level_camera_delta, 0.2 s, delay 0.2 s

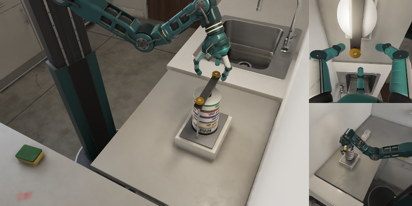R 178 644 804, 0 100 0, -56 0 83, 87, tips 0 -52 153, 44 26 153, -44 26 153. Base. Camera 932, -5 71 71, 100 7 0

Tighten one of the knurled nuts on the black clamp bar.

R509512487500464500468t500513492i482490484m518490484 B500500500
